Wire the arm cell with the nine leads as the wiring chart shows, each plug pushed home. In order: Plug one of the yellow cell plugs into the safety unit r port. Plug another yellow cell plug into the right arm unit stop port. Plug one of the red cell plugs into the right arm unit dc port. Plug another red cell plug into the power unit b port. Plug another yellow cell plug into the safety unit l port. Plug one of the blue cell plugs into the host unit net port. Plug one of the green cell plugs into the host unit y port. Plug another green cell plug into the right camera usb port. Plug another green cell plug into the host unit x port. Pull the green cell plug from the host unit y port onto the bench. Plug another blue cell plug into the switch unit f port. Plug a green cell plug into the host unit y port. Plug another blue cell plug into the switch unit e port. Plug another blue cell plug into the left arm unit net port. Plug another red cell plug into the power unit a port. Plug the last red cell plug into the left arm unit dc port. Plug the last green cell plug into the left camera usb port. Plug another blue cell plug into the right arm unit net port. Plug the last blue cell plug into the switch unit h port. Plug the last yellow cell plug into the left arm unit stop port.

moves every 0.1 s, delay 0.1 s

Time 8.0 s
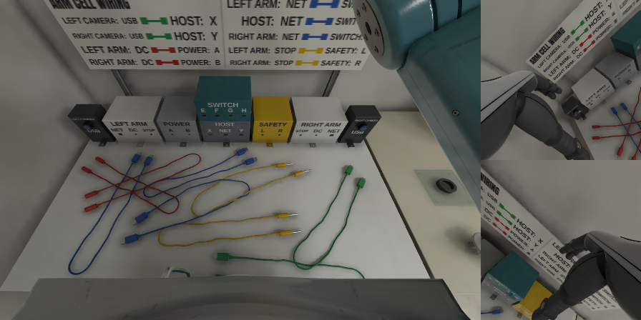C556 R495513353500600501500499600096t515488623i524604625m506606625e541514300 L394536314500600500499500400096t515512623i524396625m506394625e366523233 E500555

R537531485499493500500t500513501i500488500m500488500 L507521499500507500500t500487501i500512500m500512500
R542537481499490500500t500510501i500489500m500488500e571524505 L508525499500509500500t500490501i500511500m500512500
R545541479499489500500t500505499i500489500m500488500e580519496 L508528498499511500500t500495499i500511500m500512500
R549543477498488500500t500503498i500489500m500488500e582514485 L508530498499512501500t500497498i500511500m500512500
R549543477498486500500t500507499i500489500m500488500e576517477 L509530498500514501500t500493499i500511500m500512500e506530500
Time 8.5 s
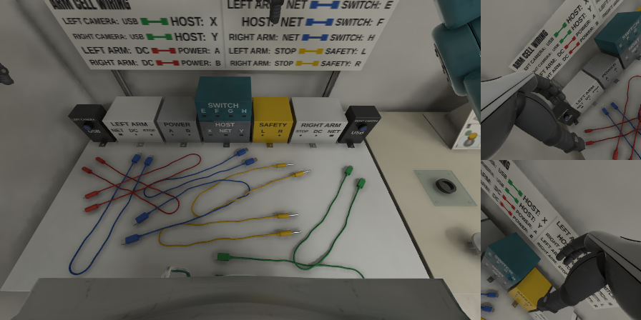C556 R515530344500600502485498599068t515504625i524584626m506588625e575525304 L397548313501600500484500401068t515496625i524416626m506412625e366549244 E500555

R548542478498485500500t500510500i500488500m500488500e568525471 L507529498500514500500t500490500i500512500m500512500e506526496
R548543478498485500500t500511500i500494500m500488500 L507530498499514500500t500489500i500506500m500512500
R549542479499485500500t500511500i500494500m501495500 L508530499500515500500t500489500i500506500m500505500
R549540480499485500500t500510500m501495500 L509529499500515500500t500489500m500505500
R548540479499485500500t500503500i500498500m500499500 L509529498500515501500t500497500i500502500m500501500
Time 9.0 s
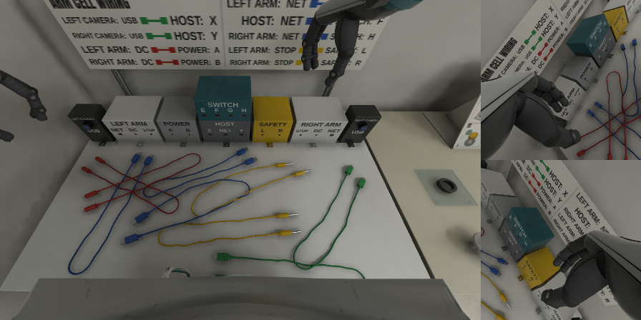C556 R540552333500600501460499591040t515516625i524571626m506571625e610539288 L402564313501600500459501409040t515484625i524429626m506429625e370565243 E500555

R548541478499485500500t500508498i499494498m500493498 L508529498500515501500t500492498i499506498m500507498
R548541478499485500500t500502500i500500499m500499500 L508529498500514500500t500498500i500500499m501501500
R548541479499486500500t500503500i500499500m500499500 L508529498499513500500t500496500i500501500m500501500
R547541479500487500500t501512498i500496500m500496499 L508529499499513500500t501488498i500504500m500504499
R546540479500489500500t500501500i500501500m500501500 L507529499500512500500t499500500i500498500m500499500
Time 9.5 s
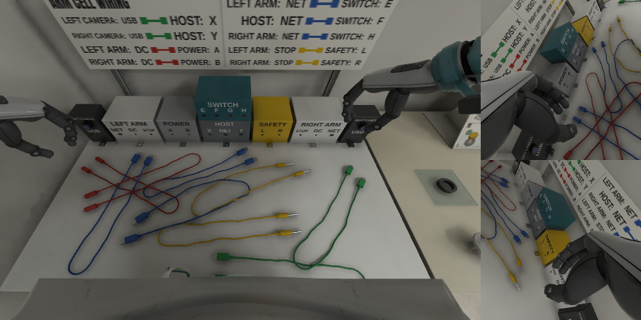C556 R566574321499600500436500577029t515523624i524567625m507567625e631545255 L406580312500600500436500423028t515476624i524433625m506433625e375575241 E500555

R543537481500491499500t500500501i500502500 L507527499500510500500t500501500i500498500
R538532484500492499500 L506523499500507500500
R530525488500494500500 L504518499500505500500
R521518491500496500500 L503513499500504500500
R511510494 L502507500
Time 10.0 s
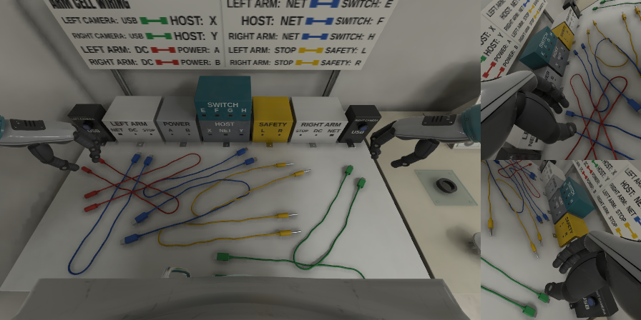C556 R587592312500600500425499566028t515525625i524568625m507568625e636535233 L409593311500600500424500435027t515474624i524432625m506432625e378581238 E500555

R504503498
hold
hold
R490503505500502500500
R480507509500505500500
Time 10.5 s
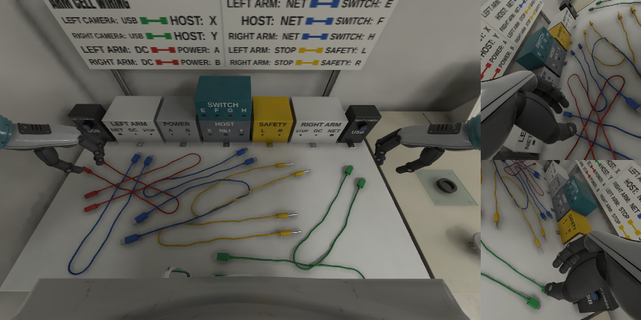C556 R590594311500600500424500565028t515525625i524568625m507568625e636533232 L410594311500600500423500436027t515474624i524432625m506432625e379582238 E500555

R471512514500509499500
R464515517500513499500
R456517520500517499500
R451518522501520499500
R450519524502522498500
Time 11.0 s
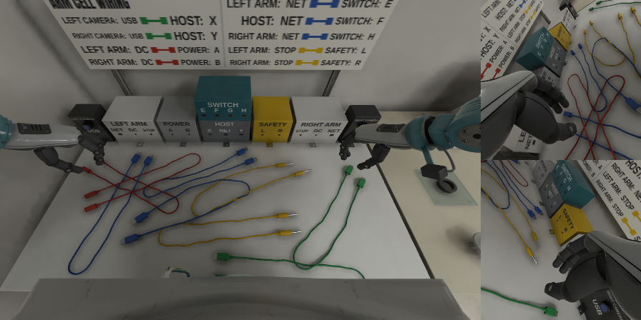C556 R571602319501600499440501580028t515525625i524568625m507568625e634546245 L410594311500600500423500436027t515474624i524432625m506432625e379582238 E500555

R450519524502524498500
R450520524501524498500e458545551
R451521523501522498500
R456520520501518498500
R463519516501514499500
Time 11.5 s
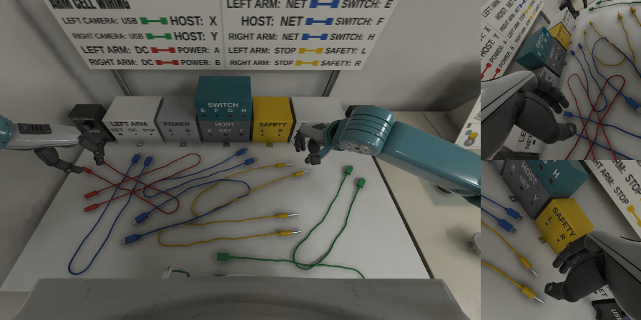C556 R545613332504600500477501597028t515525625i524568625m507568625e615571271 L410595311500600500423500436027t515474624i524432625m506432625e379582238 E500555

R472516512501510499500
R480513509500506499500
R489508505
R497503502500501500500
hold
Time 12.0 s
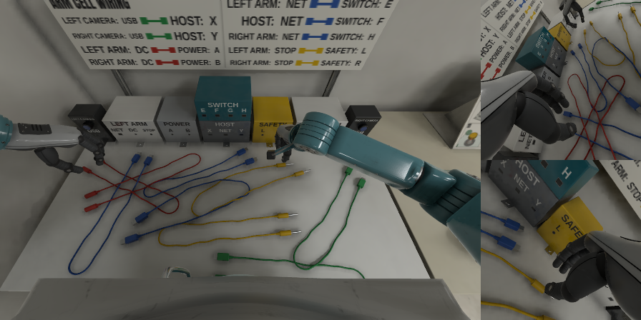C556 R533619337506600499490501600028t515525625i524568625m507568625e599580280 L410595311500600500423500436027t515474624i524432625m506432625e379582238 E500555

hold
hold
hold
R503515500501499503500t500502499i500499500m500499500
R505529500501498505500
R504531499500498504500
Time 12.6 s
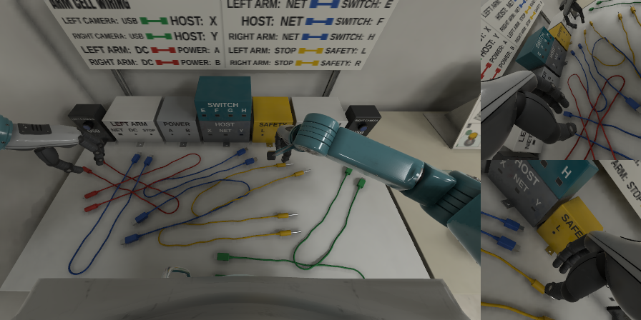C556 R534622337504600500490500599027t515526625i524568625m507568625e600581279 L410595311500600500423500436027t515474624i524432625m506432625e379582238 E500555

R501524499
R500518500
R500514500t500501500i500499500m500498500
R500507500t500503500i500496500m500496500
hold
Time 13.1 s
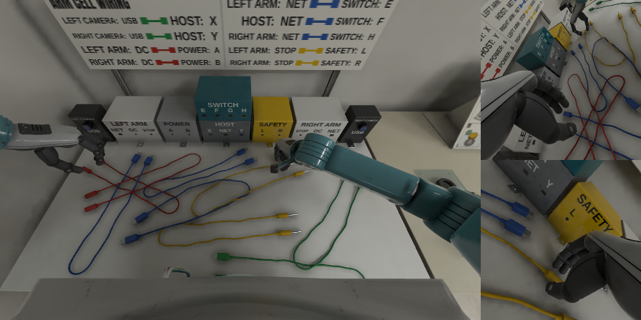C556 R535634337500600500488500599024t516528624i524567625m507567625e600585274 L410595311500600500423500436027t515474624i524432625m506432625e379582238 E500555

Rt500503500i500496500m500496500
R500501500t500503500i500496500m500496500
Rt500503500i500496500m500496500
Rt500504500i500496500m500496500
Ri500496500m500496500
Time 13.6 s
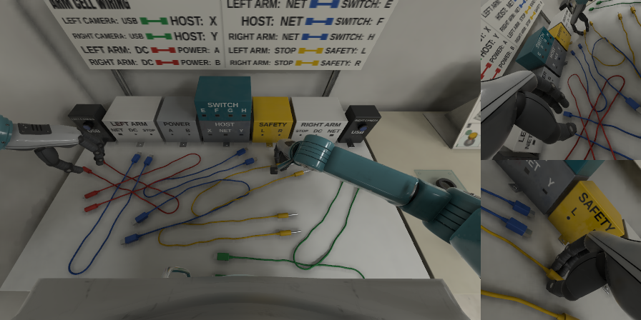C556 R535634337500600500488500599015t516531624i524561625m507560625e600585274 L410595311500600500423500436027t515474624i524432625m506432625e379582238 E500555

Rt500504500i500496500m500496500
Rt500501500i500501500m499500500
Rt500509497i499498499m499497498
Rt501517494i498494497m499493496
Rt502522491i498490496m500490495
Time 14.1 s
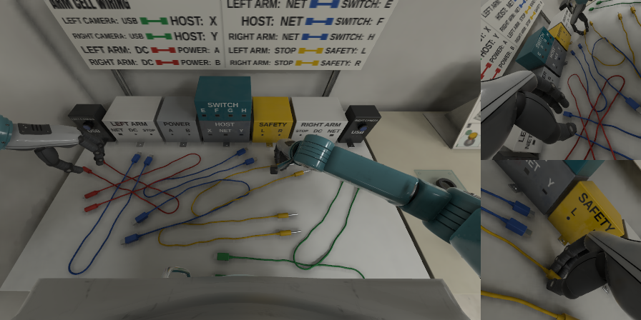C556 R535634337500600500488500599011t515532625i524559625m506558625e600585274 L410595311500600500423500436027t515474624i524432625m506432625e379582238 E500555

Rt502520492
Rt502519493i499490496
hold
hold
R500490500500499500500e503494504
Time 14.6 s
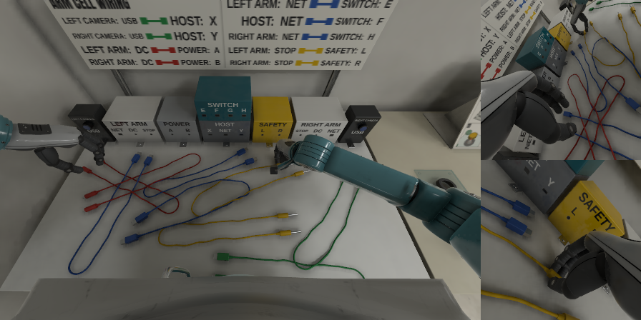C556 R535634337500600500488500599008t516535624i524558625m507558625e600585274 L410595311500600500423500436027t515474624i524432625m506432625e379582238 E500555

R500481500500497500500e506489506
R500479501500489500500
R500483501500481500500
R500486501500474500500
R500487501500471500500
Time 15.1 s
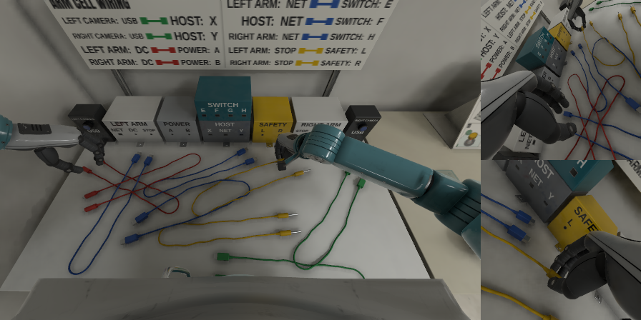C556 R535627337501600500473500596008t516535624i524558625m507558625e604580276 L410595311500600500423500436027t515474624i524432625m506432625e379582238 E500555

R500488502500470500500
R500489502500470500500
R500490503500470500500
R500490505500470500500
R500492507500470500500
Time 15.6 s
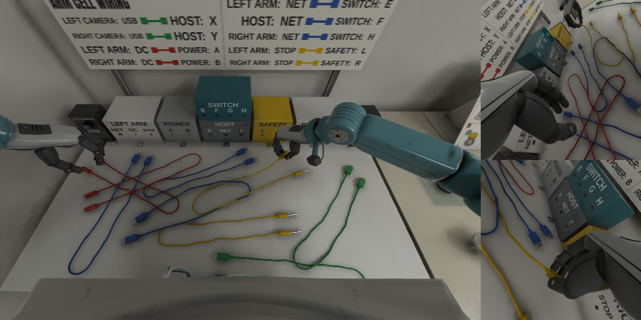C556 R535621338501600501427500568008t516535624i524558625m507558625e610570278 L410595311500600500423500436027t515474624i524432625m506432625e379582238 E500555

R500495508500470500500
R500499510500469500500
R500502511501470500500
R499505511501473500500
R500509510500477500500
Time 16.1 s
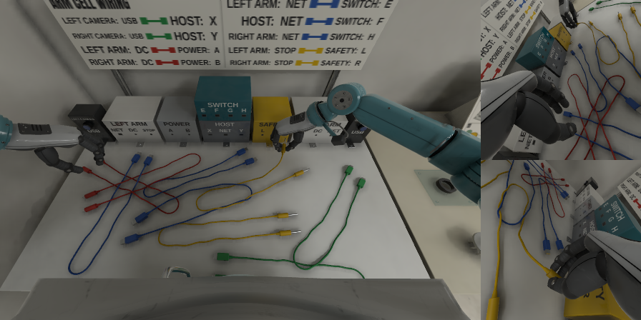C556 R535619343500600502402500519008t516535624i524558625m507558625e604567285 L410595311500600500423500436027t515474624i524432625m506432625e379582238 E500555

R500513510500486500500
R500516510
R500511507
hold
R500500500
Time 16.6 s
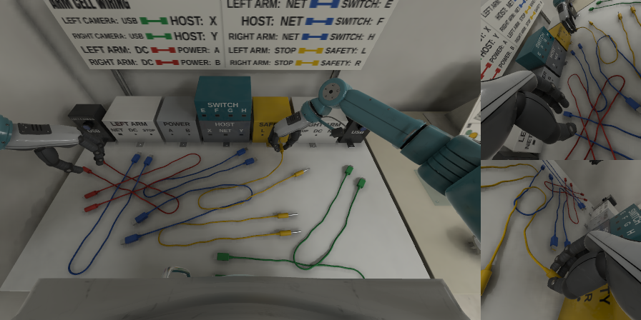C556 R535625348499600502400499498008t516535624i524558625m507558625e595569290 L410595311500600500423500436027t515474624i524432625m506432625e379582238 E500555

hold
hold
R501500503502501500500
R501499506503503500500
R501499507
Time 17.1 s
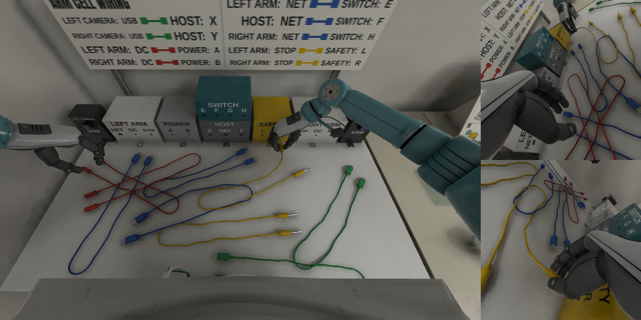C556 R535625348500600503400500498008t516535624i524558625m507558625e595569290 L410595311500600500423500436027t515474624i524432625m506432625e379582238 E500555

R500500507
R499500507
R500499506
hold
hold
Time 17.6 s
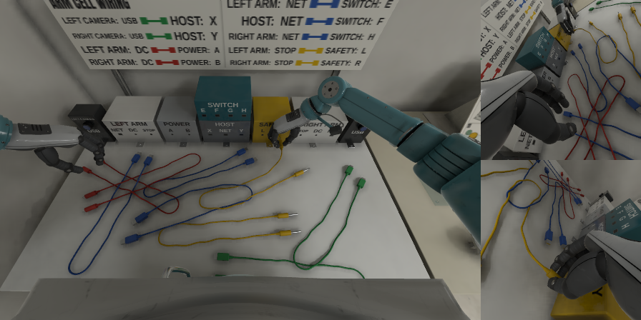C556 R535625352500600505400500500008t516535624i524558625m507558625e593569291 L410595311500600500423500436027t515474624i524432625m506432625e379582238 E500555

R500500501m499489495
hold
hold
hold
R500500503t503522491i497489496m498488494
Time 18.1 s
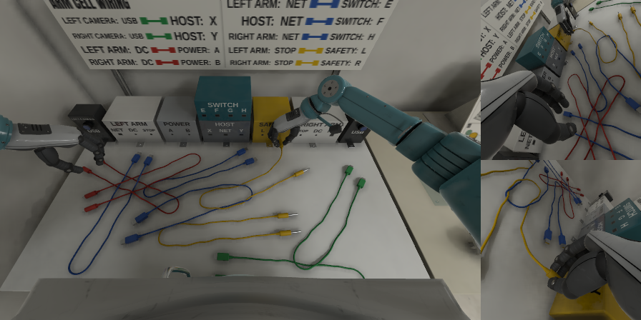C556 R535625352500600505400500500008t516535624i524558625m507558625e593569292 L410595311500600500423500436027t515474624i524432625m506432625e379582238 E500555

R500500506t502519493i498491497m498490495
Rt501506498i500497499m499496498
Rt500499500i501500500m501500500
Rt500498500i500501500m501501500
Rt500498500i500502500m501502500
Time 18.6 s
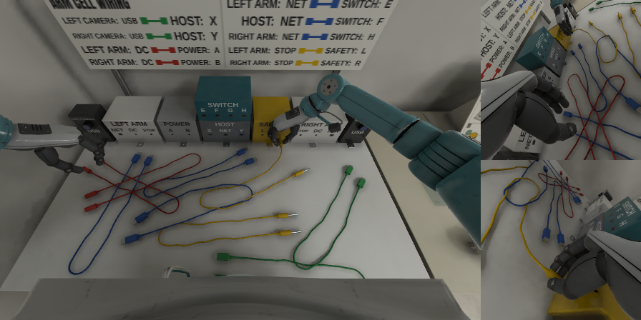C556 R535625354500600505400500500011t516533624i524559625m507559625e591568293 L410595311500600500423500436027t515474624i524432625m506432625e379582238 E500555

R500500501t500498500i500503500m500503500
Rt500496500i500505500m500506500
hold
Ri500503500m499504500
Ri500502500
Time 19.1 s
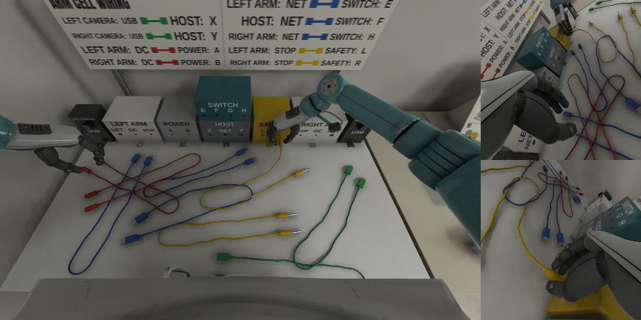C556 R535624354500600505400500500021t516529624i524564625m508565625e591568293 L410595311500600500423500436027t515474624i524432625m506432625e379582238 E500555

hold
R500501498t499499501
R499502496501500499500t499501501i500498501m500497500
Rt500504500i500496500m500495500
Rt500506500i500495500m500495500
Rt500505500i500494500m500495500
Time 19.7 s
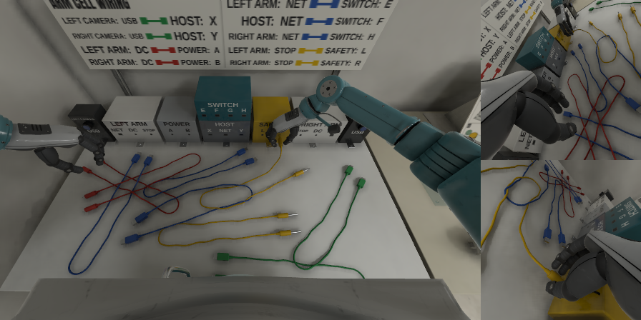C556 R535625353501600506400501500018t515530624i524563625m507562625e592569292 L410595311500600500423500436027t515474624i524432625m506432625e379582238 E500555

Rt500504500m500495500
Rt500499500i500495500m500495500
Rt500502499i499498499m500499499
R501500501t501513496i498494498m499495497
R501499502t502525491i498490496m499491495
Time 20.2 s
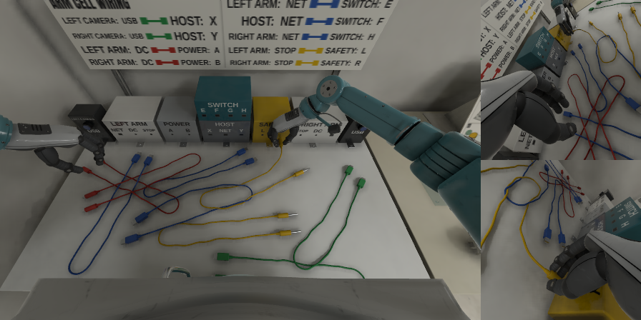C556 R535625353500600506400500500012t515531625i524558626m507558626e592569292 L410595311500600500423500436027t515474624i524432625m506432625e379582238 E500555

R500499503t503530487i497486494m499487493
hold
Ri497485494m499486493
hold
Rt503529487i497483493m498485493
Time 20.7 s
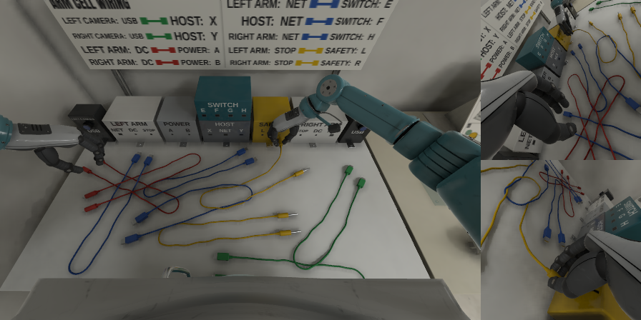C556 R535625354501600505400501500008t516536624i524558625m507558625e591569292 L410595311500600500423500436027t515474624i524432625m506432625e379582238 E500555

R499499505t503531485m498484492
R499498509
R500499512
R501500512500499500500
R501499514
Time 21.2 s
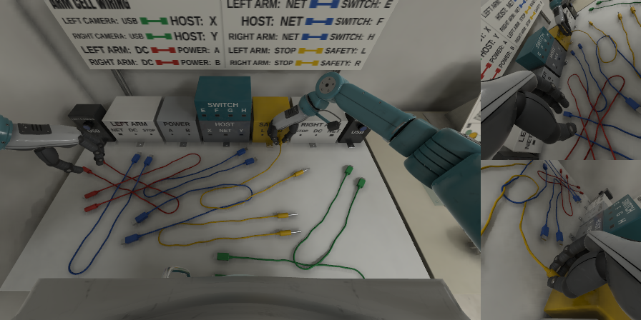C556 R535625356501600505400501500007t517536624i525558625m508558625e589568294 L410595311500600500423500436027t515474624i524432625m506432625e379582238 E500555

R501499516501499500500
hold
hold
hold
hold
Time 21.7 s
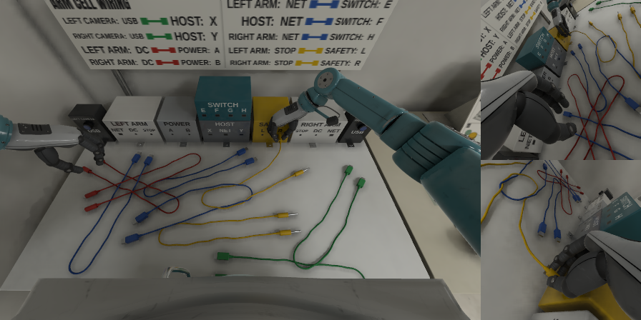C555 R535625359500600504400501498007t518536624i526558626m508558625e584567297 L410594311500600500423500436027t515474624i524432625m506432625e379582238 E500555

R500500501
R500500496t500531485i495482492
R501500496
R500500497t501524490i496486495m498488494
R500500499t501508497i499496498m499496498
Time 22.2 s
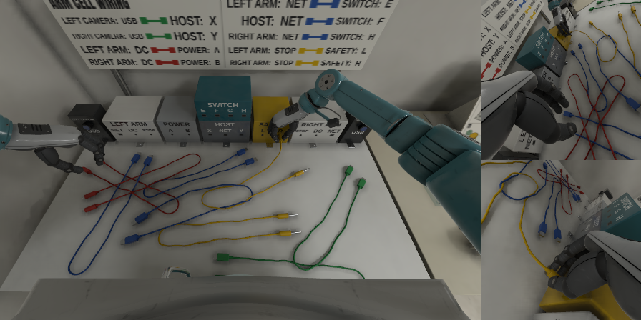C556 R535625358501600505400501499007t516536624i525558625m507558625e587568295 L410595311500600500423500436027t515474624i524432625m506432625e379582238 E500555

R500498499t501500500i501501500m501500500e502496501
R500490495t501499500i501502500m501501500
R502481488500501500500t501499500i501502500m501502500
R506479481500509500500t501497500i500503500m500503500
R510484475500517500500t500492500i499508500m499508500
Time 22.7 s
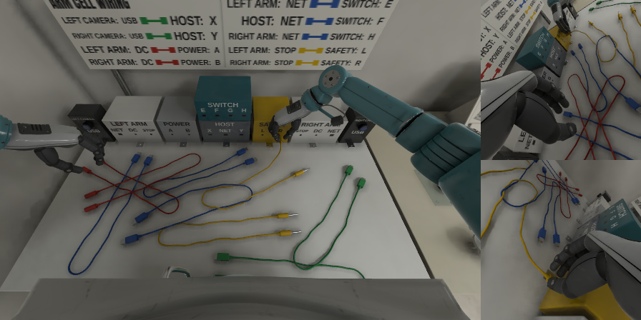C556 R536619355501600506400501501011t516534624i526560626m508560625e591566294 L410594311500600500423500436027t515474624i524432625m506432625e379582238 E500555

R511491474500524501500t499492501i499508500m499508500
R510497475500529501500i499506500
R509500477500531501500i499502500
R509502478499532501500
R509503479499532501500
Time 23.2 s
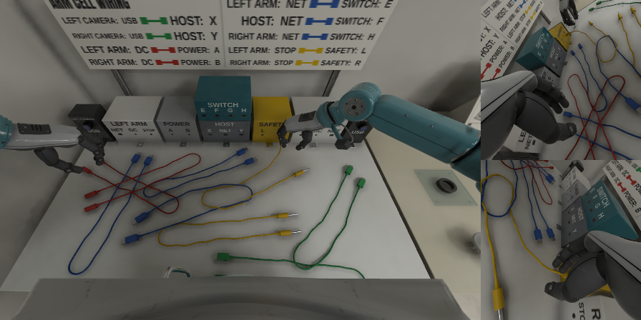C556 R541616342503600506412500548028t516526625i524568626m507568625e611564280 L410594311501600500423500436027t515474624i524432625m506432625e379582238 E500555

R509504479500532500500
R508504480500529500500
R508503482500525501500m499500500
R508503484500520501500
R507503487500515500500
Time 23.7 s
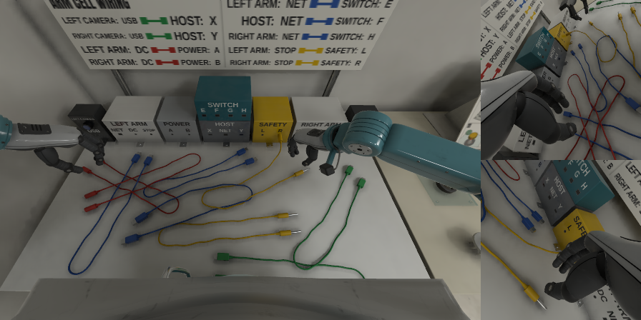C556 R546618331504600503448500585028t516526625i524568626m507568625e618567270 L410594311500600500423500436027t515474624i524432625m506432625e379582238 E500555

R504501493500508500500
hold
R500501500
hold
hold
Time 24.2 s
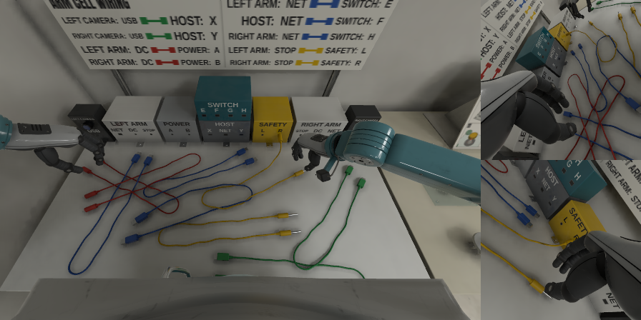C556 R548619328505600503457499590028t516526625i524568626m506568625e619568268 L410594311500600500423500436027t515474624i524432625m506432625e379582238 E500555

hold
R502517500498500502500t500501500i500498500m500498500e501501498
R503533500497499504500
R503533500498499504500
R501525500
R499518500
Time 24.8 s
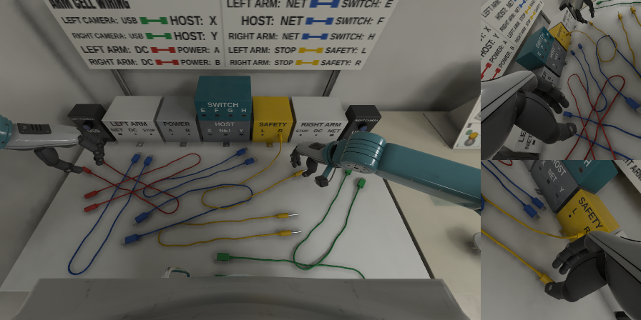C556 R548629328501600500456500590025t516526625i524566626m506567625e619570266 L410594311500600500423500436027t515474624i524432625m506432625e379582238 E500555

R499513500t499504500i500497500m500497500
R500507500t499506500i500495500m500495500
Ri500495500m500495500
R501503500t500507499i500494500m500495500
Rt500508499i500494500m500495500
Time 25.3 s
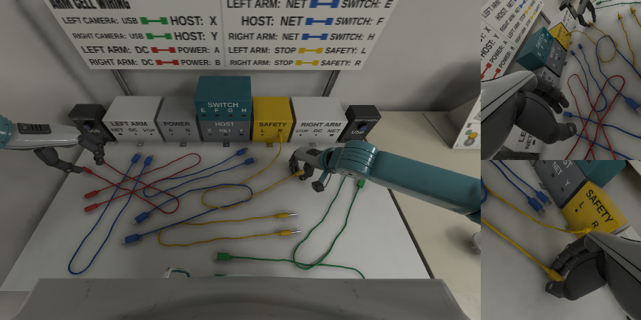C556 R548634328500600500456500590019t515528625i524562626m506562625e618573266 L410594311500600500423500436027t515474624i524432625m506432625e379582238 E500555

Rt500508499i500494500m500495500
Ri500494500m500495500
Rt500506498i499497499m500498499
Rt501514495i498494497m500495497
Rt502523492i498491496m500492495
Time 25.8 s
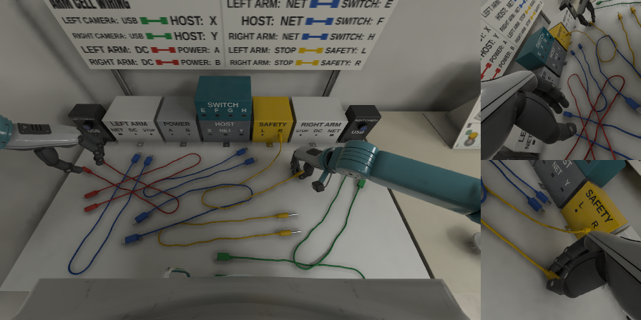C556 R548634328500600500456500590010t515532625i524556626m506557626e618573265 L410594311500600500423500436027t515474624i524432625m506432625e379582238 E500555

Rt503524491i498490496m499491495
Ri498489495m499490495
hold
Ri498489496
hold
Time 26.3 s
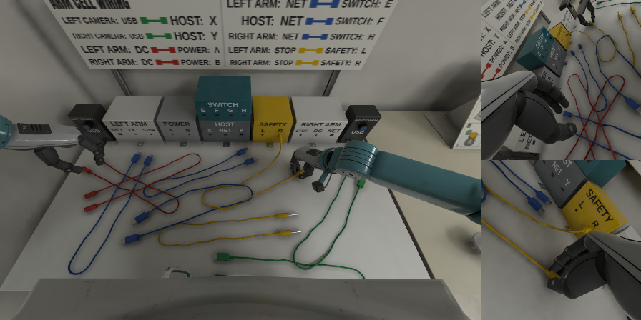C556 R548634328500600500456500590008t515534624i524557625m506557625e618573265 L410594311500600500423500436027t515474624i524432625m506432625e379582238 E500555

hold
R500492501500499499500
R500481501500497499500
R501474503500488500500
R502476503500479500500
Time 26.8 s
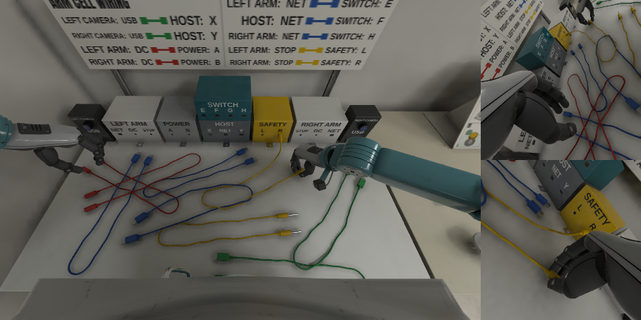C556 R548630328501600500454500589008t515534624i524557626m506557625e618571266 L410594311500600500423500436027t515474624i524432625m506432625e379582238 E500555

R503478506500472500500
R503480509500469500500
R505485514500468500500
R506491517500468499500
R506496519500468500500
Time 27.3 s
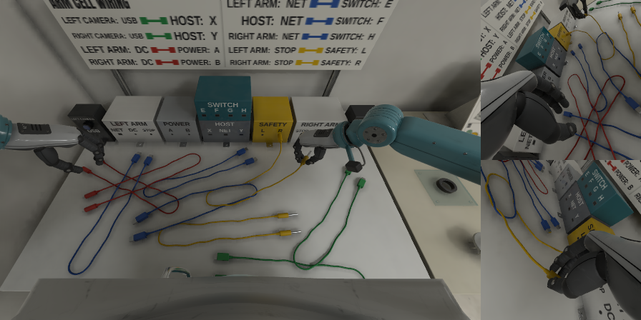C556 R550620333501600501417501556008t515534624i524557626m506557625e620561270 L410594311500600500423500436027t515474624i524432625m506432625e379582238 E500555

R506501520500468500500
R505506520501471500500
R504510520501475500500
R503513519500485500500
R501515516500494500500
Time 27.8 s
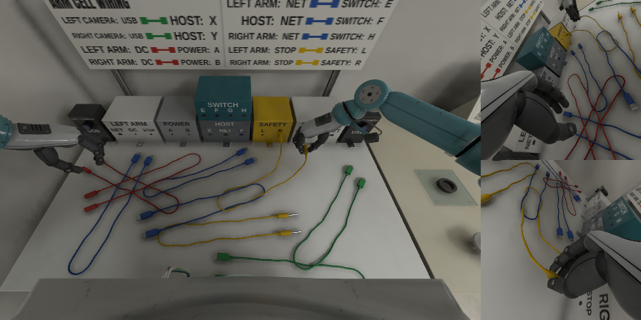C556 R553621343500600502400500506008t515534624i524557626m506557625e609564282 L410594311500600500423500436027t515474624i524432625m506432625e379582238 E500555

R501510510
hold
hold
hold
hold
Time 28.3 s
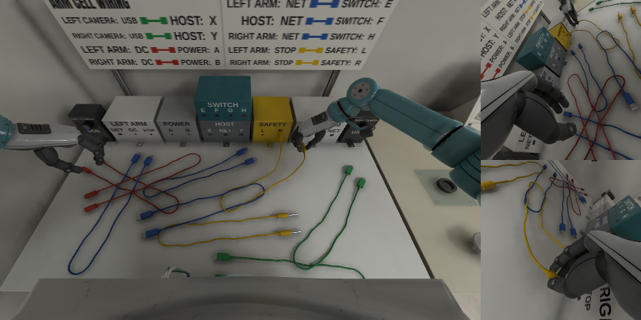C556 R553625348500600502400500501008t515534624i524557626m506557625e604565286 L410594311500600500423500436027t515474624i524432625m506432625e379582238 E500555

hold
R500500503499501500500
R500499506t502522492i497488495
R500499507499501500500
R500499507
R500500507
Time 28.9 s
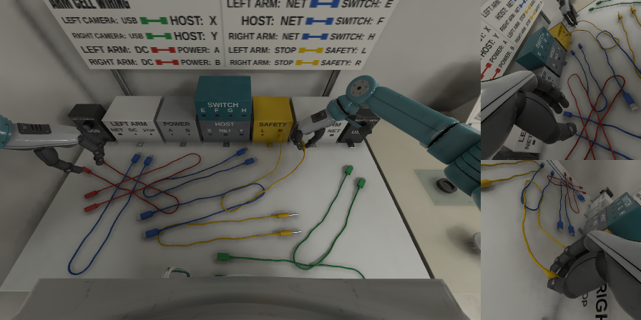C556 R553625350500600500400500502008t515534624i523557626m506557625e602565287 L410594311500600500423500436027t515474624i524432625m506432625e379582238 E500555

R500500506
R500500504
hold
hold
hold
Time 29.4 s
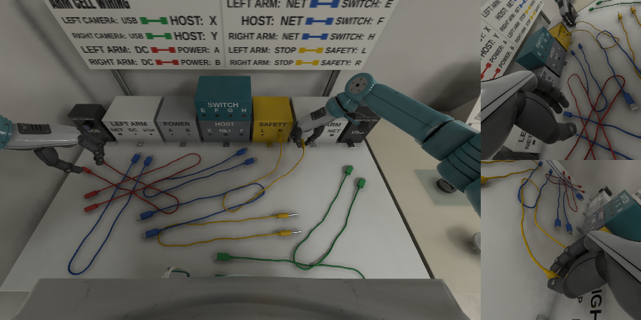C556 R553625352500600500400500502008t515534624i523557625m506557625e600565289 L410594311500600500423500436027t515474624i524432625m506432625e379582238 E500555

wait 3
R500500503t502525490i498486495m500489495
R500500506t502521493i498489496m500491496
R500500505t501507498i499496499m500497499
Rt500499500i499501500m499500500
Rt499499500i500501500m499501500
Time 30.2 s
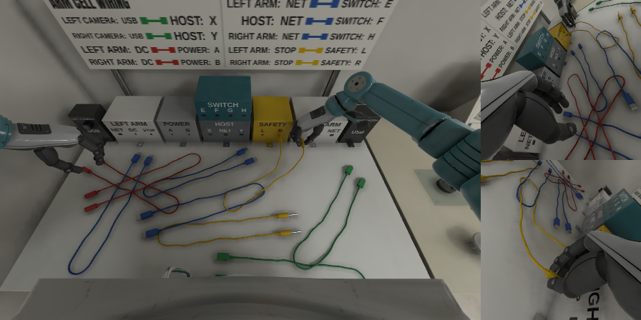C556 R553625353500600500400500502009t516534624i524557626m507557625e598565290 L410594311500600500423500436027t515474624i524432625m506432625e379582238 E500555

Rt499498500i500502500m499502500
Rt499498499i500502499m500502499
Rt500495499i500507499m500506499
Rt500495500m500506500
Rt500497500
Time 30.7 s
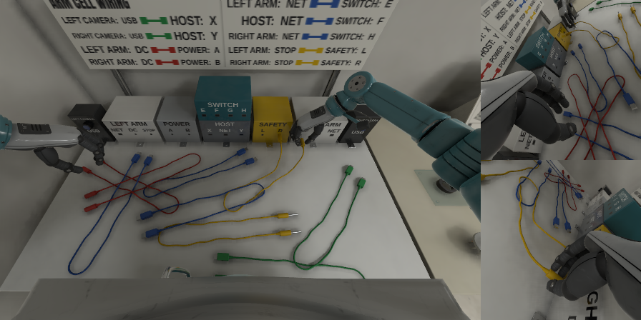C556 R553625354500600500400500502016t515530624i523561625m506561625e598565290 L410594311500600500423500436027t515474624i524432625m506432625e379582238 E500555

hold
hold
R501502499503499500500m501500500
R501503498505499500500t500502500i500498500m501497500
R501502499504500500500t500504500i500496500m500495500
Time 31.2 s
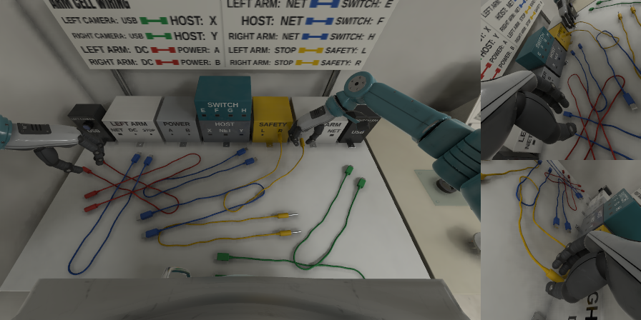C556 R554625354500600502400500501023t515527624i524566625m506565625e599565290 L410594311500600500423500436027t515474624i524432625m506432625e379582238 E500555

R500501500m500495500
Rt500503500i500496500m500495500
Rt500503500i500496500m500495500
Ri500496500m500497500
Rt500503500i500496500m500500499
